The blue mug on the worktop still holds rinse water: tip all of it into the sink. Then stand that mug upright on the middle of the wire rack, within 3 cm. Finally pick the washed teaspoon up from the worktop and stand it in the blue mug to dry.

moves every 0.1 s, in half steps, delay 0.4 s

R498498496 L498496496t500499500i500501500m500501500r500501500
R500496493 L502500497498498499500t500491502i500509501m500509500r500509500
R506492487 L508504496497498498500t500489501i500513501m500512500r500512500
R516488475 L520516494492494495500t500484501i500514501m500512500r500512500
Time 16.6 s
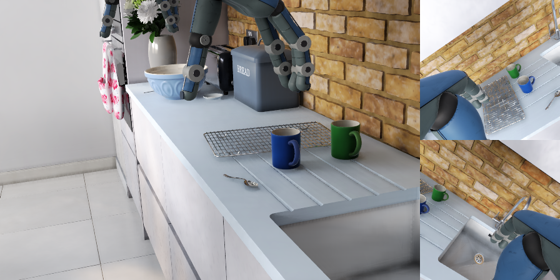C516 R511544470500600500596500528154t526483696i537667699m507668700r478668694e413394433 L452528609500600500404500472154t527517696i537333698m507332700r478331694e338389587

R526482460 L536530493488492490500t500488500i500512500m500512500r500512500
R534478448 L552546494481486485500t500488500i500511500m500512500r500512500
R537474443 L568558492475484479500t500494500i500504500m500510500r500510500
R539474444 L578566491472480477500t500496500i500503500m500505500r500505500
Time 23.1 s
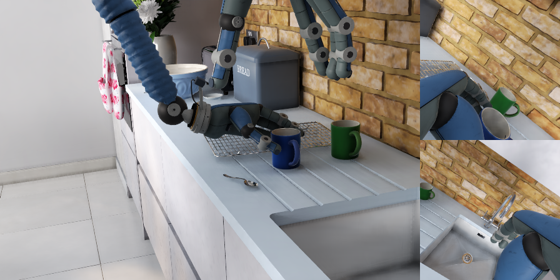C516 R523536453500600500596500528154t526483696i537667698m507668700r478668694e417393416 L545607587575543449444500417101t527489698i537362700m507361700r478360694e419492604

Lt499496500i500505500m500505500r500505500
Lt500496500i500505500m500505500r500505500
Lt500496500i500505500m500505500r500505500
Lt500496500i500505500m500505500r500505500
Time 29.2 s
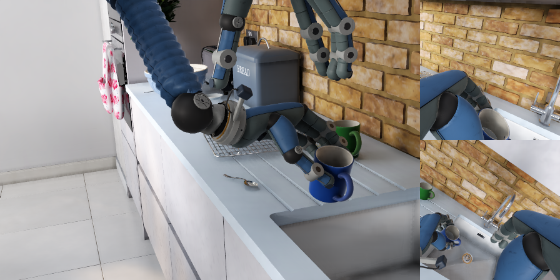C516 R524536452500600500596500528154t526483696i537667698m507668700r478668694e416393417 L558596503570567476451521415070t526474698i536379700m507377700r478381693e436484543

L506482499532512524500e502508494
L507486497536514521500e500514488
L506486499537516517500e502522489
L507488497536518511500e502528489
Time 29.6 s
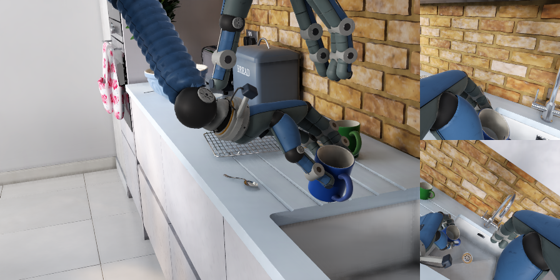C516 R524536452500600500596500528154t526483696i537667698m507668700r478668694e416393417 L558595503566573480449523418070t526474698i536379700m507377700r478382693e436484544

L505490496534518510500e502528487
L505492496532518509500t503476496r500502500e502530487
L505492496532518506500e502532487
Re518512502 L504492493532518506500e501534484
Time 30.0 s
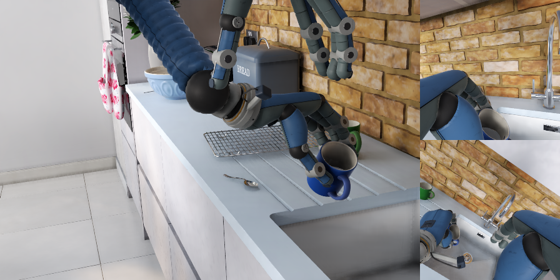C516 R524536452500600500596500528154t526483696i537667698m507668700r478668694e416393417 L559594503554584492439532428070t526474698i536379700m507377700r478382693e436483543

L503492492533516505500e500536481
L504492491533516505500e501540484
Re522510503 L501494491531516504500e500546488
L501496491532518502500e500544488
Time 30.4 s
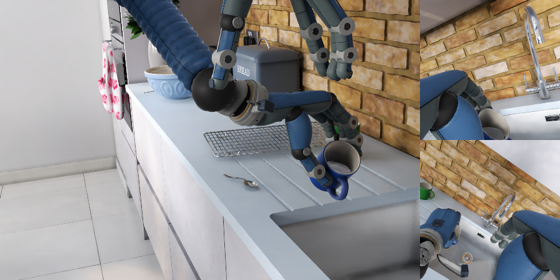C516 R524536452500600500596500528154t526483696i537667698m507668700r478668694e416393417 L561594503547588504429541443070t527474698i536379700m507377700r478382693e436486542

L503496492532518502500e500540481
L500500488532518502500t500476496m501507498e499542480
L502498487533516500500e497548479
L500496486533516500500e495548485
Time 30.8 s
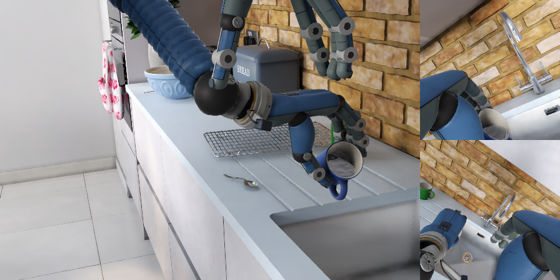C516 R524536452500600500596500528154t526483696i537667698m507668700r478668694e416393417 L562594502545588518422548460070t527474698i536379700m507377700r478383693e436490540

L497500486533516500500e497556486
L499500487533518498500e497554491
L498502489533518498500e497556491
L496504488534518496500e495556485
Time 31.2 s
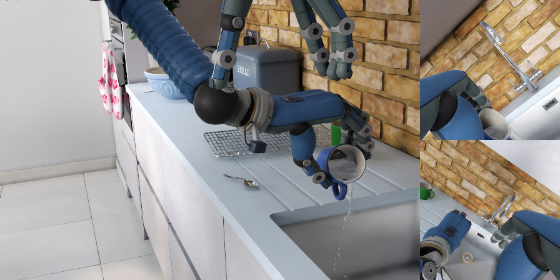C516 R524536452500600500596500528154t526483696i537667698m507668700r478668694e416393417 L563594500546583530418553478070t527474698i537379700m507377700r478383693e436494538

L494506484537520495500e494552484
L493508481538520494500e492554480
L492510483540522493500e493562486
L492510483540522490500e491558485
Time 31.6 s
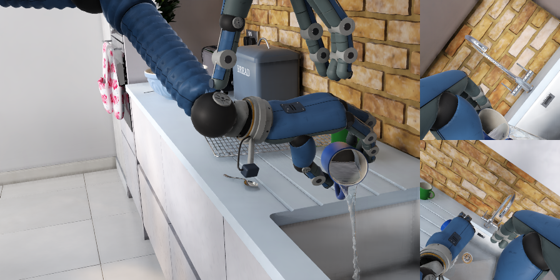C516 R524536452500600500596500528154t526483696i537667698m507668700r478668694e416393417 L564595498550576542417555498070t527474698i537379700m507377700r478383693e435501537

L491512485540522490500e491564489
L489514483539522488500t499476496r500501500e488564490
L488516485539520488500e483570496
L489514488535518490500
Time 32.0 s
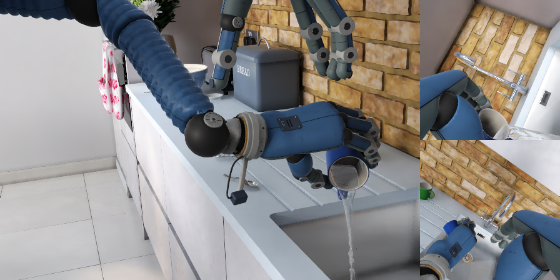C516 R524536452500600500596500528154t526483696i537667698m507668700r478668694e416393417 L564596496557563552419555521070t527474698i537379700m507377700r478383693e434508535

L489512491530516491500
L492506495522512493500
L492504497513508494500e490532493
L494498498507504497500e492530497
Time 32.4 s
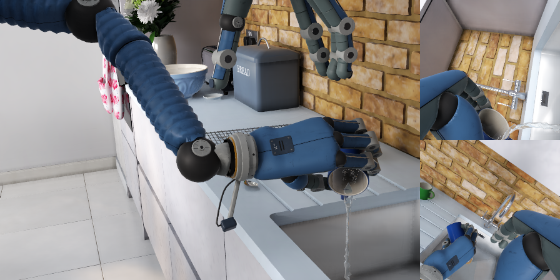C516 R524536452500600500596500528154t526483696i537667698m507668700r478668694e416393417 L563598493568545558427552544070t527474698i537379700m507377700r478383693e433516535

hold
hold
hold
L495494504497498501500
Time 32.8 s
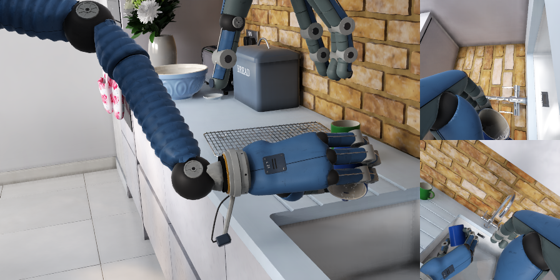C516 R524536452500600500596500528154t526483696i537667698m507668700r478668694e416393417 L563600491574533558434548558070t527474698i537379700m507377700r478383693e432521535

L497490505493496500500
L497486508486494503500
L498480511479490503500
L498476513471486505500
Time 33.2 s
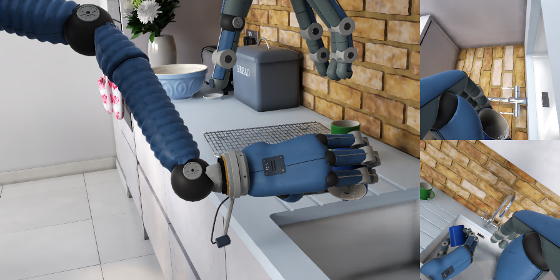C516 R524536452500600500596500528154t526483696i537667698m507668700r478668694e416393417 L563600491575532558434548559070t527474698i537379700m507377700r478383693e431522536

L500472514464482507500
L502470516461482508500
L502470518460480507500
L500472522460480507500
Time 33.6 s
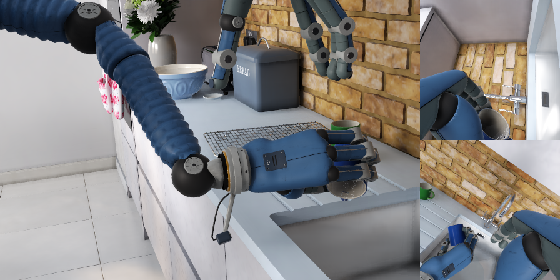C516 R524536452500600500596500528154t526483696i537667698m507668700r478668694e416393417 L563599492572537558432551553070t527474698i537379700m507377700r478383693e432521537

L500472526461480505500
L499472535459482504500
L495474544459482504500t498476496
L494474556458484501500e498500561
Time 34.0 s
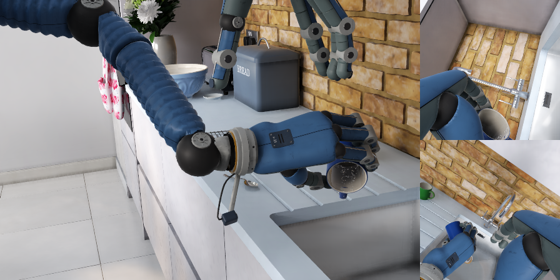C516 R524536452500600500596500528154t526483696i537667698m507668700r478668694e416393417 L563596494564554555424557532070t527474698i537379700m507377700r478383693e433517540

L492476567460484500500
L488478581459484497500
L486480591459484497500
L483480602458484494500e480504599
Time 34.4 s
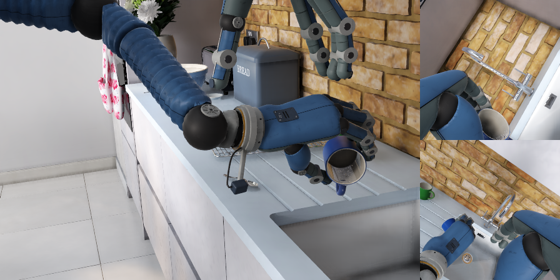C516 R524536452500600500596500528154t526483696i537667698m507668700r478668694e416393417 L563593499555570546419559507070t526474698i537379700m507377700r478383693e434514547

L481482612458484494500e470512607
L479486623458484491500t501477496
L478488632459484490500
L477488636459484490500e447518613
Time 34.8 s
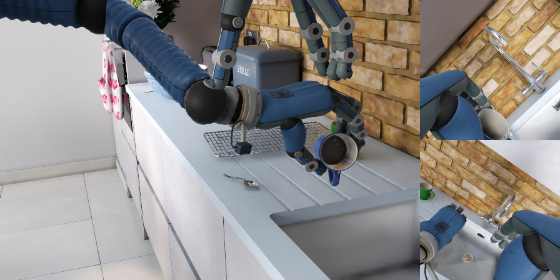C516 R524536452500600500596500528154t526483696i537667698m507668700r478668694e416393416 L561590511552580531420558484070t525473698i537379700m507377700r478383693e432512564

L475490637459484490500
L473492640459484490500
L473492643460486488500e431520601
L473490643462486489500e426524595
